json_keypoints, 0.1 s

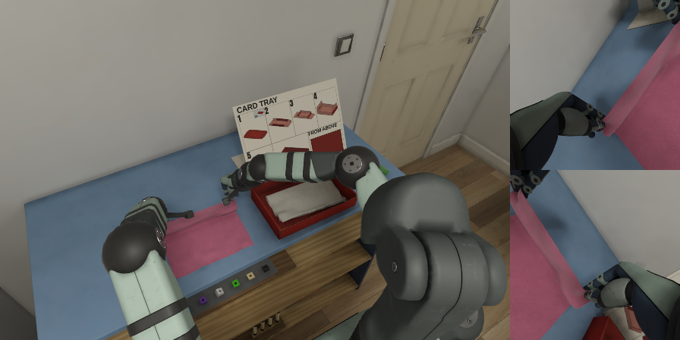R 650 -61 101, -1 0 -100, 99 15 0, 0, tips 13 38 104, 20 43 106, 4 42 105, -11 38 102. L 653 152 99, -1 0 -100, -99 12 1, 0, tips 12 -39 104, 20 -43 106, 3 -40 105, -11 -38 102. Base. Camera 8 190 911, 63 -33 -71, -46 -89 0
{"right": {"points": [650.5, -61.3, 221.1, 640.0, -62.7, 101.1, 659.7, -59.6, 101.0], "thumb": [12.8, 38.1, 104.0], "index": [19.8, 42.9, 105.8], "middle": [3.8, 41.8, 105.4], "ring": [-11.0, 38.2, 101.7]}, "left": {"points": [653.8, 151.9, 219.3, 643.0, 152.9, 99.3, 662.9, 150.6, 99.2], "thumb": [12.3, -39.5, 104.1], "index": [20.5, -43.3, 106.0], "middle": [2.8, -40.0, 105.4], "ring": [-10.9, -37.8, 101.8]}, "base": [0.0, 0.0, 0.000]}

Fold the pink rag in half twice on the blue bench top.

{"right": {"points": [623.5, -62.9, 219.1, 621.0, -63.3, 98.8, 640.7, -60.2, 100.0], "thumb": [14.8, 57.1, 95.0], "index": [15.9, 28.0, 99.1], "middle": [4.0, 36.0, 102.0], "ring": [-10.9, 38.9, 101.7]}, "left": {"points": [626.3, 152.9, 217.9, 623.5, 153.1, 97.5, 643.3, 150.7, 98.7], "thumb": [15.1, -57.9, 95.5], "index": [15.7, -27.7, 99.1], "middle": [3.9, -34.0, 102.1], "ring": [-10.9, -37.9, 101.8]}, "base": [-0.2, 0.1, 0.000]}
